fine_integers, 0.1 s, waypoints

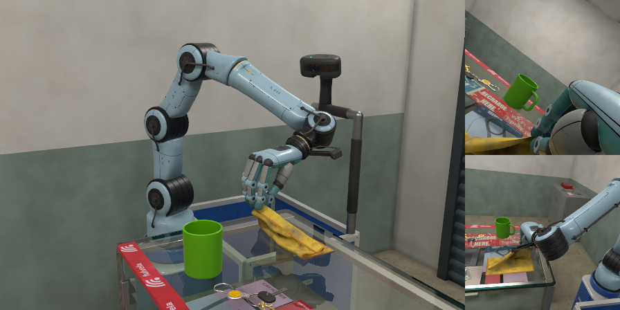R 235 551 982, 46 8 -88, 87 15 47, 0, tips 18 47 149, 26 63 150, 5 59 150, -15 58 145, -32 60 130. Camera 804 1464 1370, -46 -85 -25, -88 48 0
23506,55071,98240,17931,21249,5311,0,1821,4693,14854,2566,6269,15024,511,5878,15006,-1485,5773,14513,-3242,6012,13032

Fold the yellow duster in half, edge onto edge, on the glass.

24105,55217,98802,18009,21481,5048,12,2004,6604,14168,2429,5163,14622,542,5325,14741,-1484,5813,14511,-3277,6053,13030
